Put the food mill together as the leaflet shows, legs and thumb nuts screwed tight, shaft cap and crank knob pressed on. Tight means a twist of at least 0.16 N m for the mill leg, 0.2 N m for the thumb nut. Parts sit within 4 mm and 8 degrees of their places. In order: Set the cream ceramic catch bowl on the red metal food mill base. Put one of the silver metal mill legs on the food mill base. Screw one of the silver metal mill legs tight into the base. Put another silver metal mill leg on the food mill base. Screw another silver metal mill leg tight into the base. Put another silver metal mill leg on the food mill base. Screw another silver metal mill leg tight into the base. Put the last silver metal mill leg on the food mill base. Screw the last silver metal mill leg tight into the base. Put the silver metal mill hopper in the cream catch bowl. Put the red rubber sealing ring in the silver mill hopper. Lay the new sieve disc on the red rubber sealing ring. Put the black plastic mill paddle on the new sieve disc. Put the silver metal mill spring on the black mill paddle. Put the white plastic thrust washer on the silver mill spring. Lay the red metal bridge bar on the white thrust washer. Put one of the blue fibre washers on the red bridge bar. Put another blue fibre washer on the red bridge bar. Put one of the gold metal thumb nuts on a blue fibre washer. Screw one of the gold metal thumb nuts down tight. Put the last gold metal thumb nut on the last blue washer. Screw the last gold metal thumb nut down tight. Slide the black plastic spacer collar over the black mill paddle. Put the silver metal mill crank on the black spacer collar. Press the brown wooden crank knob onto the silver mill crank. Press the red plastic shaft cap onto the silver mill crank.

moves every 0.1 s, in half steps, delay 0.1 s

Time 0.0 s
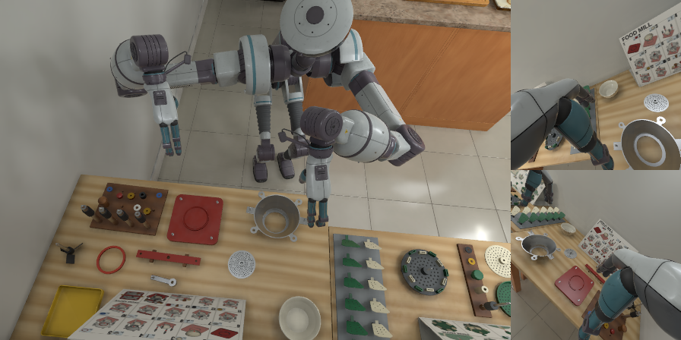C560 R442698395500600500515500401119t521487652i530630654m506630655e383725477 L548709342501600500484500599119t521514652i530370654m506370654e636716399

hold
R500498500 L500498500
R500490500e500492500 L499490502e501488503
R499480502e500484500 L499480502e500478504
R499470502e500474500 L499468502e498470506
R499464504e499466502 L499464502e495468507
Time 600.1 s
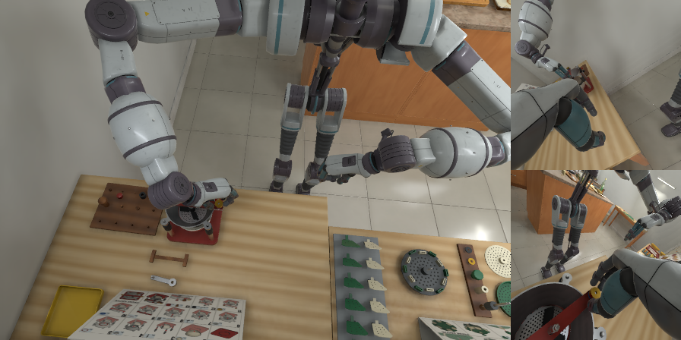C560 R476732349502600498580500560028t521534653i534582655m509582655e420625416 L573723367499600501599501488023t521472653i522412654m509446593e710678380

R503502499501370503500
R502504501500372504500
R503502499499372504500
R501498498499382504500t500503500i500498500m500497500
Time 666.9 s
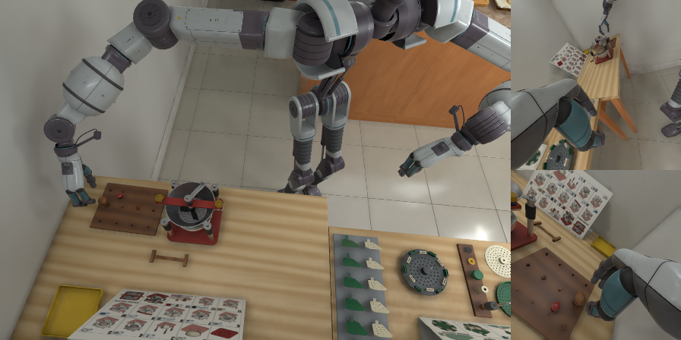C560 R363750365500600500504500400040t521528653i534588655m509588654e431651464 L644723378498600500592501540023t521472653i522412654m509446593e756678458

R507520498
R514540497
R517554496500498500500
R514554497
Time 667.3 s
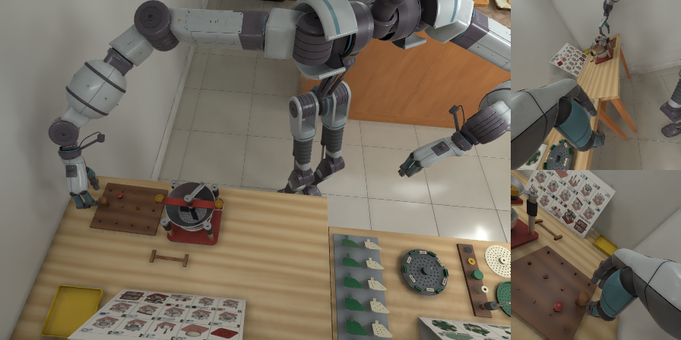C560 R365756365500600500505500400040t521528653i534588655m509588654e431655464 L644723378498600500592501540023t521472653i522412654m509446593e756678458

R507552498
R502548501
R500536500e502536494
R500522500e504528501
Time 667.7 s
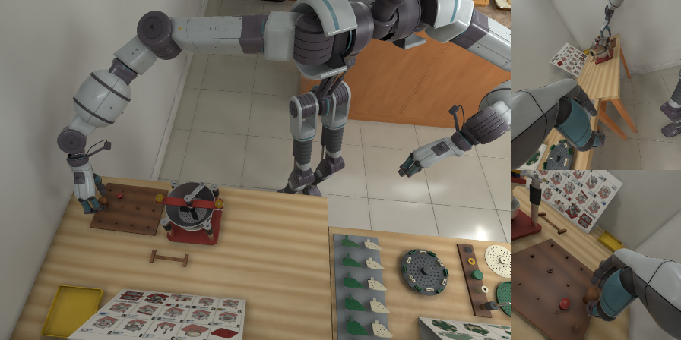C560 R365766364500600500505500400040t521528653i534588655m509588654e431662462 L644723378498600500592501540023t521472653i522412654m509446593e756678458

R502510501e503516503
R501504503502500501500e500504500
hold
hold
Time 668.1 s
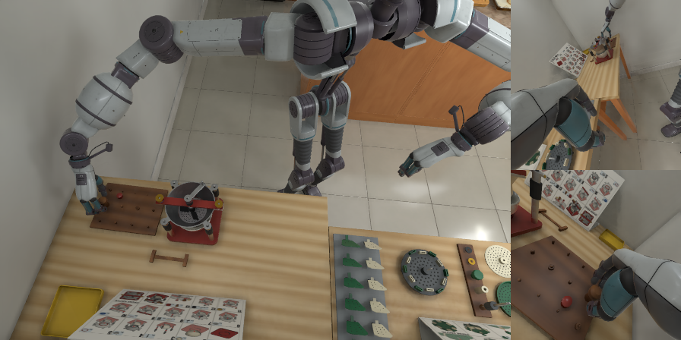C560 R366767364500600500505500400040t521528653i534588655m509588654e432664463 L644723378498600500592501540023t521472653i522412654m509446593e756678458

hold
hold
Rt500502500i500498500m500499500
Rt500505500i500495500m500496500
Ri500495500
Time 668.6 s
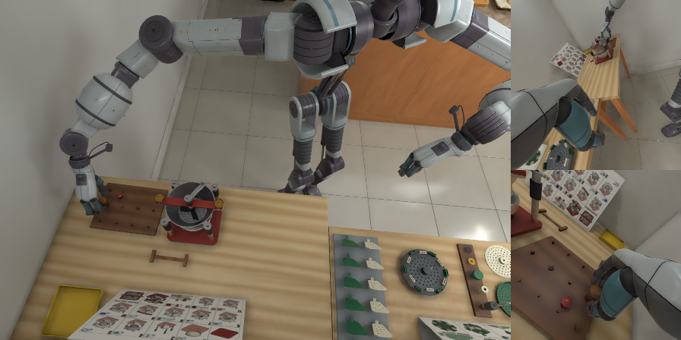C560 R366767364500600500505500400036t521530653i534586655m509587654e432664463 L644723378498600500592501540023t521472653i522412654m509446593e756678458

Rt500504500i500495500m500496500
Rt500504500i500495500m500496500
Rt500504500i500495500m500496500
Rt499500500i500494500m500496500
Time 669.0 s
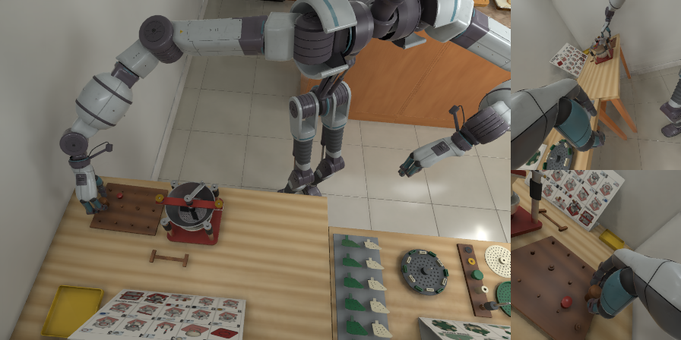C560 R366767364500600500505500400027t521534653i534581655m509582654e432664463 L644723378498600500592501540023t521472653i522412654m509446593e756678458

Rt500499500i500500499m500496501
Rm500496500
Ri500501500m500495500
Rt500502500m500499500
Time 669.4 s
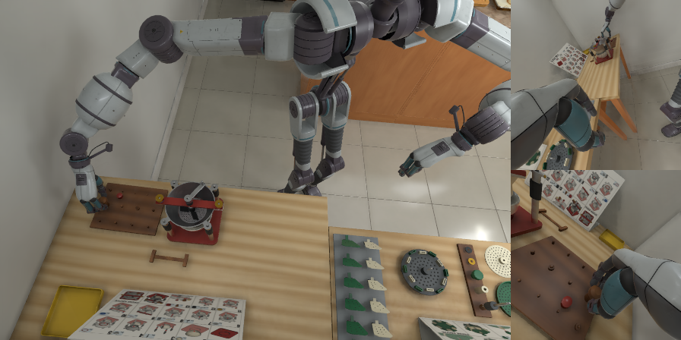C560 R366767364500600500505500400026t521532654i534581654m509578655e432664463 L644723378498600500592501540023t521472653i522412654m509446593e756678458

Rt500508499i499497500m500498499
Rt501514497i499495499m500496498
Rt501517496i499493498m500493497
Rt501512497i499495498m500494497
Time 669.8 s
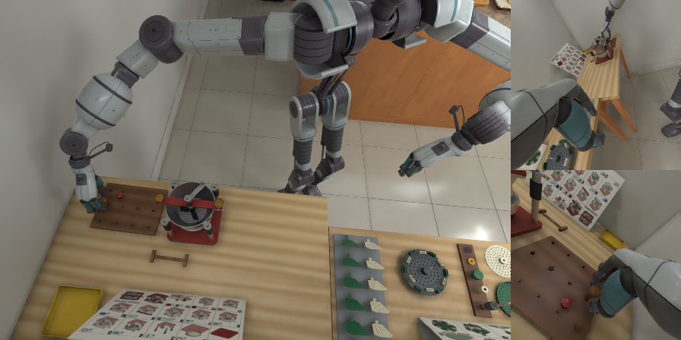C560 R366767364500600500505500400023t521535653i534580655m509578655e432664463 L644723378498600500592501540023t521472653i522412654m509446593e756678458

R501494498t501512497i499493498m499492497
R501482498
R502462501t501513497
R504442501
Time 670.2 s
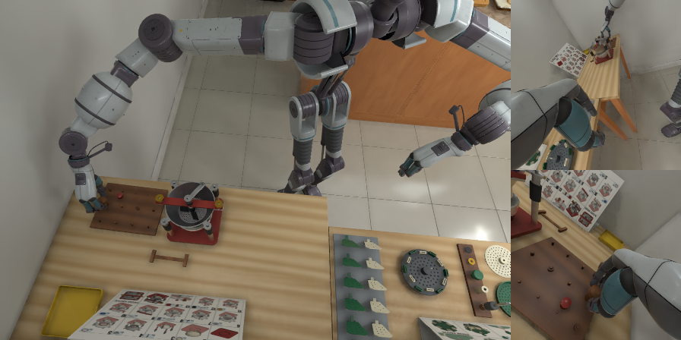C560 R366764364500600500505500400022t521535653i534579654m509577654e432662464 L644723378498600500592501540023t521472653i522412654m509446593e756678458

R521428506498492499500
R551426513498480499500e504450545
R576430519500470500500t501515496i499493498e509448555
R590434518500466500500t501517495i499492498m500492497e511452554
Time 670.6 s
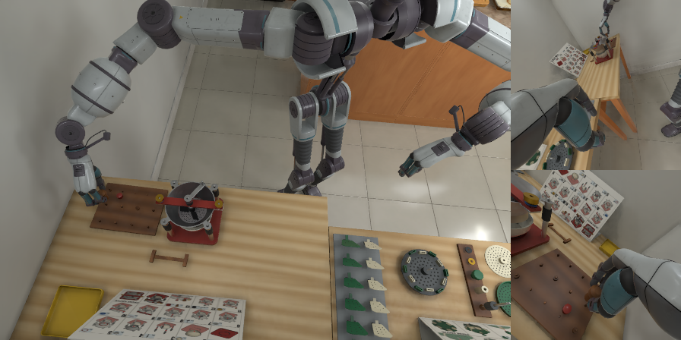C560 R374750367499600500516500401022t521535653i534579654m508577654e432651472 L644723378498600500592501540023t521472653i522412654m509446593e756678458

R595438515501464498500t501519495i499491498m500491497e513460548
R594440511501464498500t501518495e512462541
R596440507499464497500e512464535
R597440503500466496500e510466530
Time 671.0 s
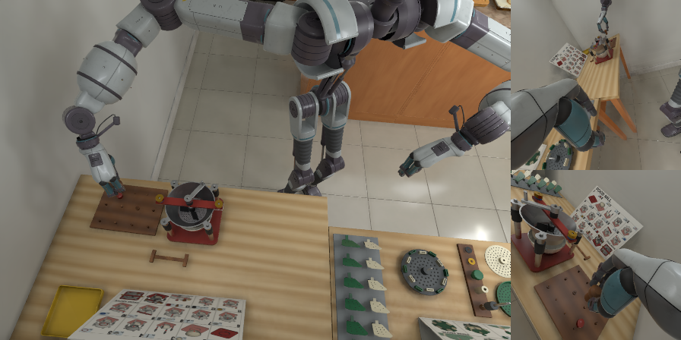C560 R393737369498600499539500408022t521535653i534579655m509577655e435643482 L644723378499600500592501540023t521472653i522412654m509446593e756678458

R599442504501466496500
R599442500501466498500
R599446500501464498500
R601448500501464496500
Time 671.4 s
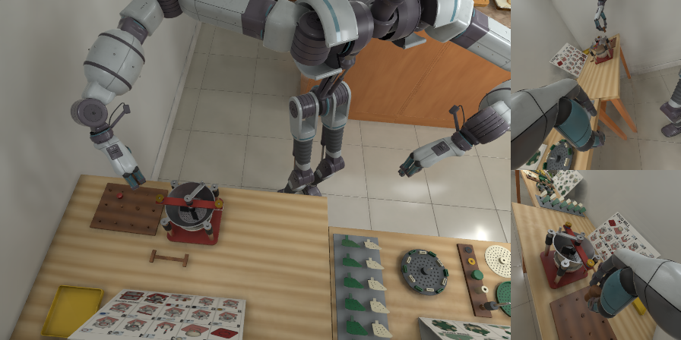C560 R412726370498600500559501420022t521535653i534579655m509577655e437636486 L644723378498600500592501540023t521472653i522412654m509446593e756678458

R602450497501464496500
R603452495501466498500
R605456494501466498500e501478496
R608460493501464496500e499480491
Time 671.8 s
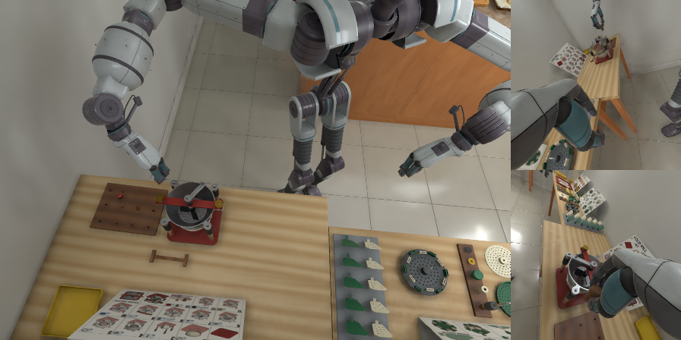C560 R433716369498600500577501436022t521535653i534579655m509577655e438631488 L644723378498600500592501540023t521472653i522412654m509446593e756678458

R606466492501464496500e496486483
R605470489499466497500e493492480
R598478491501470498500
R585486492501474498500
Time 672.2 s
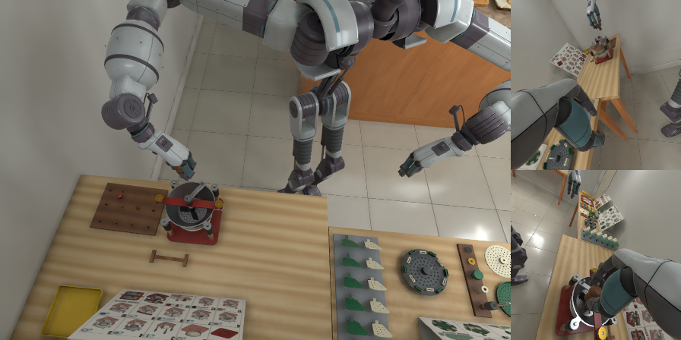C560 R453709368499600499589501455022t521535653i534579655m509577655e437628484 L644723378498600500592501540023t521472653i522412654m509446593e756678458

R562494494501480496500
R541496494499486497500
R523498496t500516496i499492498
R511500500501498498500t500512497i499494498m500493497
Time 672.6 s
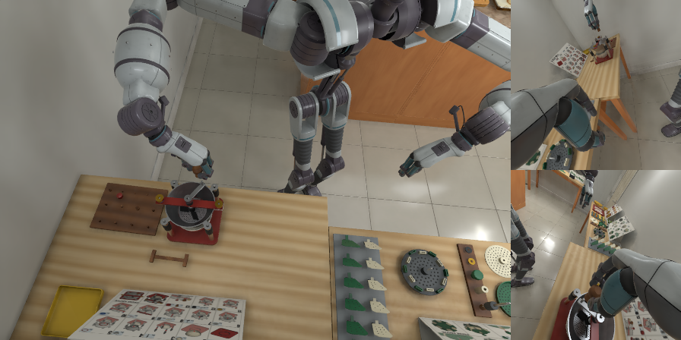C560 R463709367499600499594500465022t521535653i534579655m509577655e436628481 L644723378498600500592501540023t521472653i522412654m509446593e756678458

hold
hold
R498500499
hold
